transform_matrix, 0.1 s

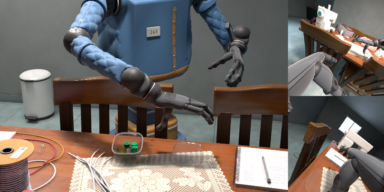R 676 -299 875, 18 25 -95, 69 66 31, 96, tips 17 -37 106, 32 130 107, 6 131 108, -20 130 104. L 456 44 917, -20 -79 -58, -97 9 21, 96, tips 17 13 122, 29 -106 124, 6 -107 125, -18 -107 121. Camera 1564 -1033 1429, -78 51 -37, 55 83 -1
right matrix: -0.704 0.687 0.183 0.676 0.709 0.659 0.252 -0.299 0.053 0.307 -0.950 0.875; gripper: 0.096; thumb: 0.017 -0.037 0.106; index: 0.032 0.130 0.107; middle: 0.006 0.131 0.108; ring: -0.020 0.130 0.104
left matrix: 0.109 -0.973 -0.202 0.456 -0.610 0.095 -0.787 0.044 0.785 0.209 -0.584 0.917; gripper: 0.096; thumb: 0.017 0.013 0.122; index: 0.029 -0.106 0.124; middle: 0.006 -0.107 0.125; ring: -0.018 -0.107 0.121

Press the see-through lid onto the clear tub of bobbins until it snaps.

right matrix: -0.703 0.687 0.182 0.675 0.709 0.658 0.253 -0.299 0.054 0.308 -0.950 0.860; thumb: 0.017 -0.037 0.107; ring: -0.021 0.130 0.104
left matrix: 0.108 -0.973 -0.202 0.455 -0.610 0.095 -0.786 0.045 0.785 0.208 -0.584 0.901
